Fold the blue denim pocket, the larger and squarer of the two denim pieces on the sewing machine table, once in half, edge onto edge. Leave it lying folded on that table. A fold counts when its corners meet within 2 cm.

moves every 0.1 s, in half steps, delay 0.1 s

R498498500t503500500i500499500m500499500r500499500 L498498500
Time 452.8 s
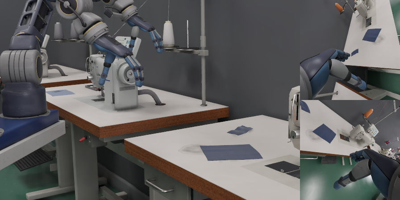C510 R480540532500600500596500473081t513490603i518589604m503590605r489590602e388449554 L494528631500600500404500527081t513510603i518411604m503411605r489410602e403477686

Rt504512501m500487500r500492501
Rt503514502i500488503m500485501r499485503
Rt502515501i502485503m499488502r497484502
Ri502484503m499490502r497484501
Ri501484501m499490501r499485500
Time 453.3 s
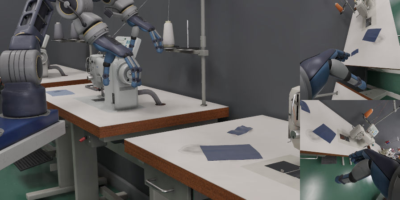C510 R480540532500600500596500473063t516502605i518579607m503576606r488577605e388449554 L494528630500600500404500527081t513510603i518411604m503411605r489410602e403477686

Ri500486500m500489500r501485498
Ri499486500m500489500r502485497
Ri499488499m501489499r502486496
Ri499488499m501489499r502486495
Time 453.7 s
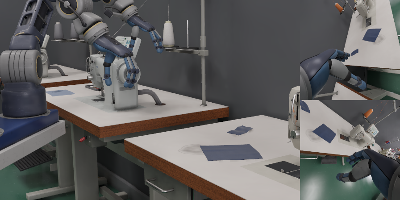C510 R480540532500600500596500473043t517507605i519561608m502564607r488558603e388449554 L494528630500600500404500527081t513510603i518411604m503411605r489410602e403477686

Ri499488498m501489498r502487494
Ri499492498r502488493
Rm500495499r502488493
Rr501489492
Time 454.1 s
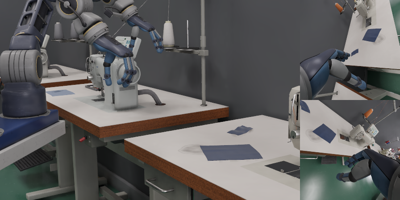C510 R480540532500600500596500473029t517507605i518547606m503551606r490542596e388449554 L494528630500600500404500527081t513510603i518411604m503411605r489410602e403477686

Rr501490491
Rr500490491
R496496502r502491490
Rr501492490
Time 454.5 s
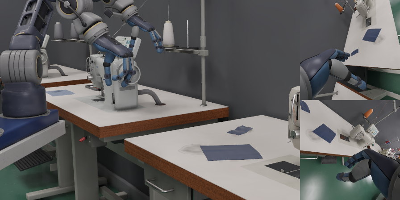C510 R480540532500600500596500473028t517507605i517546605m503549605r492528586e388449554 L494528630500600500404500527081t513510603i518411604m503411605r489410602e403477686

R496498500r501494490
Rr501496492
Rr501498493
R502500502r500500495
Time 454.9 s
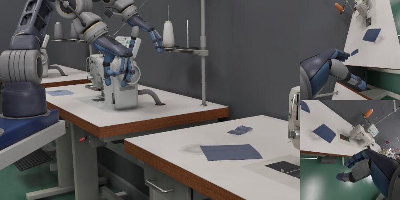C510 R480540532500600500596500473028t517507605i517546605m503549605r493520574e388449554 L494528631500600500404500527081t513510603i518411604m503411605r489410602e403477686

R513506508500498500500r500501496
R530514516500496502500r500501496
R551524526501492506500r500501496
R568534536501490506500r500501496
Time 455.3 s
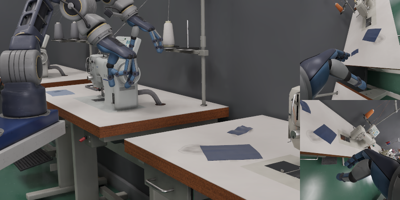C510 R483541533499600500597501474028t517507605i517546605m503549605r493520568e392450554 L494528631500600500404500527081t513510603i518411604m503411605r489410602e403477686

R578540540501490506500r500501496
R580544542501490508500r500501496
R579546544501488508500r500502496
R580548542501488506500r499502496
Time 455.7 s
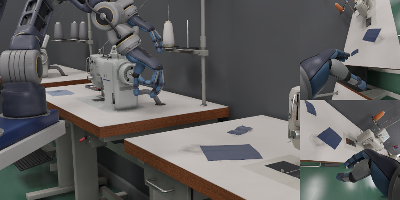C510 R499550541493600501598507482028t517507605i517546605m503549605r493521562e411455555 L494528630500600500404500527081t513510603i518411604m503411605r489410602e403477686

R580550540501488506500r499502496
R578554540501488506500r499502496
R576556539501490506500r500502497
R572560539501490506500r500503497
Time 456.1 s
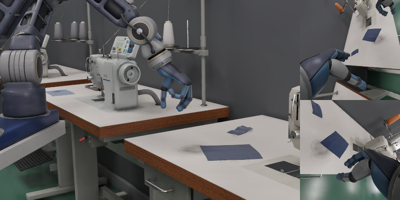C510 R517561550487599500599513491028t517507605i517546605m503549605r492524557e430466557 L494528631500600500404500527081t513510603i518411604m503411605r489410602e403477686

R570564539501488508500r500503497
R565566532501488506500r500503497
R555562527501490506500r500503497
R542554521502492504500r500503497
